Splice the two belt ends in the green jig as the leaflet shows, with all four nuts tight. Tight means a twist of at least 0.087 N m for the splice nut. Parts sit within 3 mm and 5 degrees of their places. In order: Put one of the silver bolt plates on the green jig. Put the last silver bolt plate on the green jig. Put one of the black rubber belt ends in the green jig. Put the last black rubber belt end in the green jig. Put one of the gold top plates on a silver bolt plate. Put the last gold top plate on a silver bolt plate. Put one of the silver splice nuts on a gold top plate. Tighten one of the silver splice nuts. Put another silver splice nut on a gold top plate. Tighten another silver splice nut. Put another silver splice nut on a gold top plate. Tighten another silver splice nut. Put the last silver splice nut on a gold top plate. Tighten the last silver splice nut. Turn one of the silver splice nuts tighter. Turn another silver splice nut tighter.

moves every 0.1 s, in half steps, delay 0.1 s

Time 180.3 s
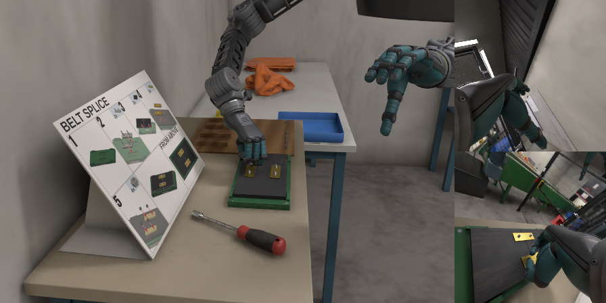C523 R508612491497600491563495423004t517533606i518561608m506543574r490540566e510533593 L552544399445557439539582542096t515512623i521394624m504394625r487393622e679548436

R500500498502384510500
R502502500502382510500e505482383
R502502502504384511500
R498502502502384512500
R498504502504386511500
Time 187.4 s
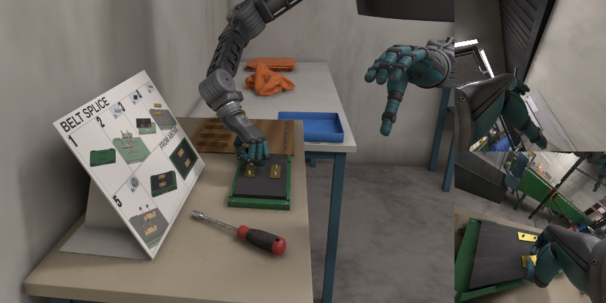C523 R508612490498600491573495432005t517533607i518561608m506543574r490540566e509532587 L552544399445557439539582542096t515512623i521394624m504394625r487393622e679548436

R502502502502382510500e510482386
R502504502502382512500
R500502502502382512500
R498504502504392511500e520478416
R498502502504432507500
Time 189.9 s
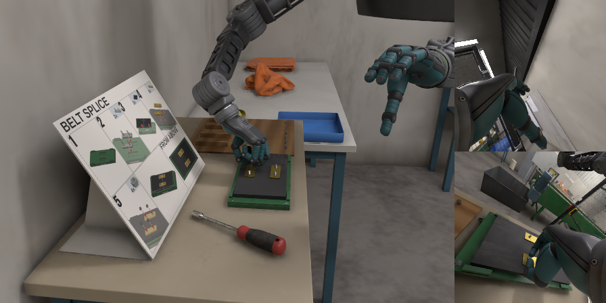C523 R508613490498600491586497448000t518535606i519556608m506544566r490540558e509532583 L552544399445557439539582542096t515512623i521394624m504394625r487393622e679547436

R500502500498590492500i502491495m500501498r500501499
R500502502496576493500
R502502502497566495500
R502502502499562494500t500508497r500501499
R504502499499562494500e522526530
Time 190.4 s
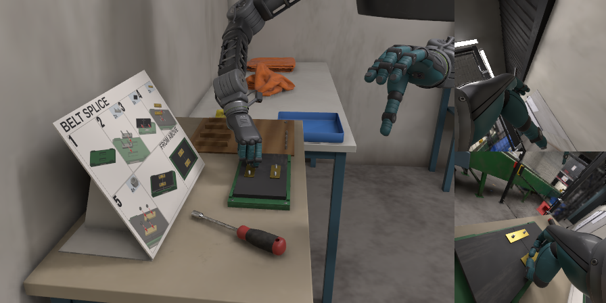C523 R507613490498600491533492406000t518535606i519556608m506545563r490542556e510530599 L552544399445557439539582542096t515512623i521394624m504394625r487393622e679547436

R504502499499562494500
R504502499499564494500
R506502499499570494500
R506502499499586494500
R504502499498604492500
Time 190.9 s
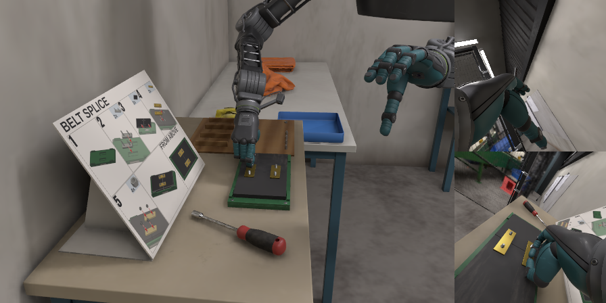C523 R507612491499600491473491404000t517535606i519555609m506545563r490543555e519541606 L552544399445557439539582542096t515512623i521394624m504394625r487393622e679548436

R504502499498614492500
R504502499498618492500
R504502499500620492500e585566416
R502502500500620490500
R502502500500618490500
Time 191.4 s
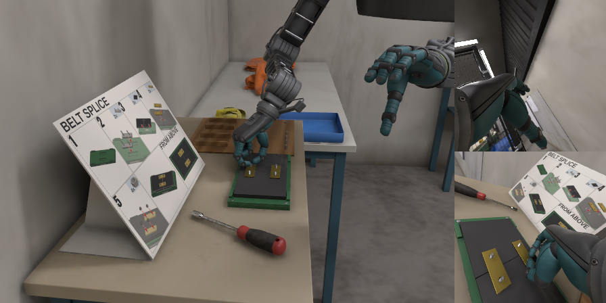C523 R507613492499600490406496467000t516535607i519555609m506545563r490543555e541560597 L552544399445557439539582542096t515512623i521394624m504394625r487393622e679548436

R506502499500608492500
R506502499503570495500
hold
Rt503508496
hold
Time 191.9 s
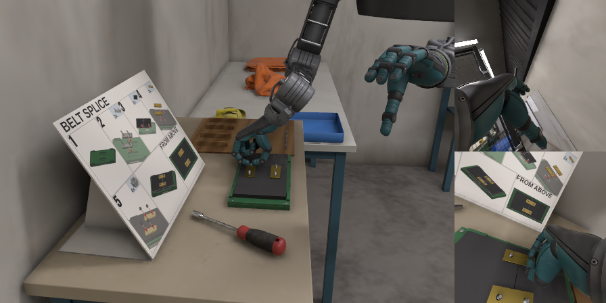C523 R508613493498600491407502537000t516535607i519555608m506545563r490543555e554566577 L552544399445557439539582542096t515512623i521394624m504394625r487393622e679548436

Ri501492495
R502500498500492500500t501504498i500496498e491498508
R501498496500482500500t499500500i500501500e486496519
R501498496501452504500t500497500i500502500
R499496496502416508500t500495501i500504500
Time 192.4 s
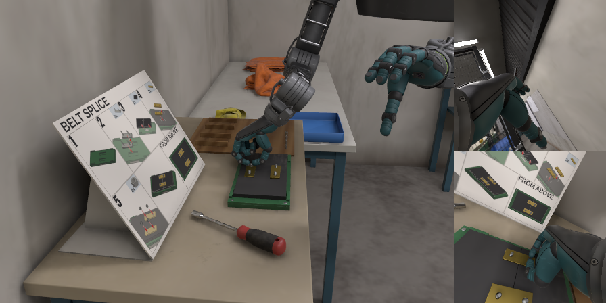C523 R508613493499600491405502532000t517535607i519556609m506545563r490543555e552565579 L552544399445557439539582542096t515512623i521394624m504394625r487393622e679548436

R500498500502392510500t500497500e437472604
R498500502502384510500i500504500m500499503r500499503
R498500498502382510500t501501499m500500506r500499505
R500500498502380508500i499501499m500500506r500499506e413428575
R500498498500386508500m500500506r500499506
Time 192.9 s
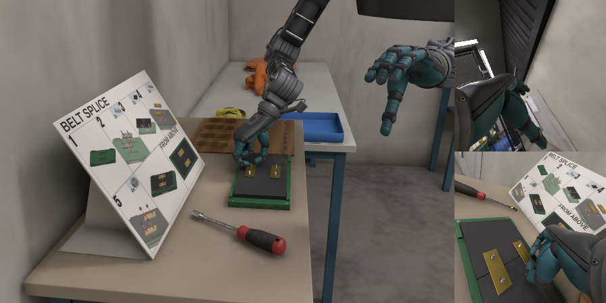C523 R508613491498600492414494449006t517532607i519561609m506544566r490542558e538558600 L552544399445557439539582542096t515512623i521394624m504394625r487393622e679548436

R498498500500394508500t500501500m500499505r500499505
R500500500499404506500r500499504
R498500500501418504500m500500502e420416488
R496498501501430504500m500500502
R498498500501436504500
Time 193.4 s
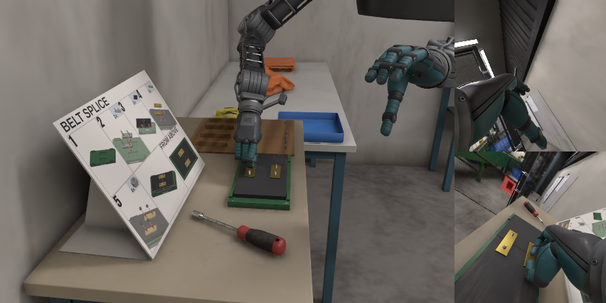C523 R508612490498600491479490403004t517533606i518561608m507543573r490540565e517538605 L552544399445557439539582542096t515512623i521394624m504394625r487393622e679548436

R500500498501438504500
R498500498501438504500
R500498498501438504500
R500498500499436506500
R502498498499420506500e506520450
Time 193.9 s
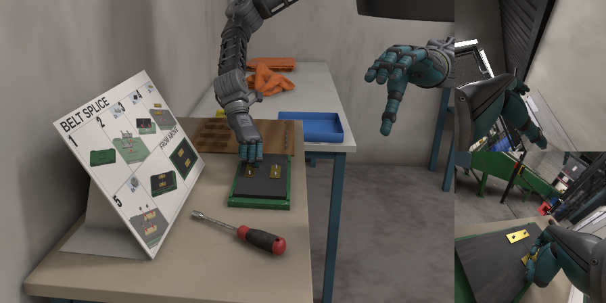C523 R508612490498600491538492408004t517533606i518561608m507543574r490540566e508529597 L552544399445557439539582542096t515512623i521394624m504394625r487393622e679548436

R502500500502400508500
R504500497502388510500
R502500498502384512500
R502502502502382512500
R502500502504382511500e510478386
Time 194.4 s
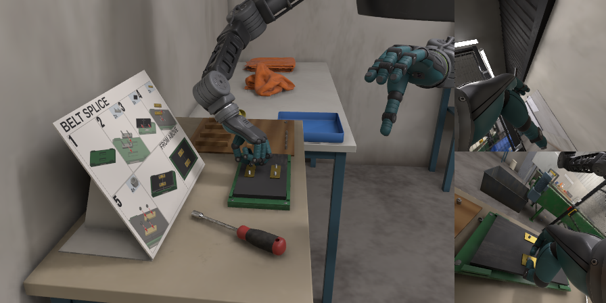C523 R509612490498599490590498457004t517533606i518561608m507543574r490540566e510532579 L552544399445557439539582542096t515512623i521394624m504394625r487393622e679548436

R500502502504382511500
R498502500504382511500
R498504502504414509500
R498502502503458505500
hold
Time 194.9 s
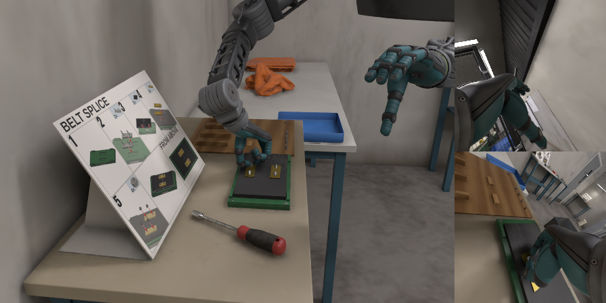C523 R510613490499599489581507558004t517533606i518561608m507543574r490540566e514527556 L552544399445557439539582542096t515512623i521394624m504394625r487393622e679548436

R498500500
hold
Rt500504500i500495500
hold
R500500502500502500500t500504500i500495500
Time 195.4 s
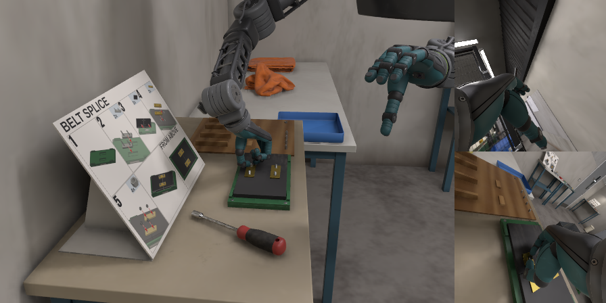C523 R510613490499600490579507561004t517533606i518561608m507543574r490540566e514527555 L552544399445557439539582542096t515512623i521394624m504394625r487393622e679548436

R500500500500504500500t500498500i500495500
R500502500500504500500t500499499i500498499
R500502500500504500500t501502497i501497497m500500498r500500498
R500500500500506500500i501497497m500500497r500500497
R500500500500512500500t501505498i501495498m500500497
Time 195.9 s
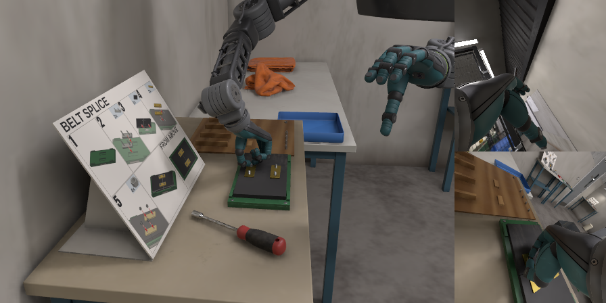C523 R510613491498600490580507559000t517535606i519556608m507543574r490540566e514527555 L552544399445557439539582542096t515512623i521394624m504394625r487393622e679548436

R498500500500528498500m500500497r500500497e493500516
R498500500499564494500t501506498i501494498m500500497r500500497
R498500498498596492500t501507498i501494497m500500497
R498502500498614490500t501507497i501493496m500500497r500500497e483520597
R498502500498618488500t501508496i501492495m500500497
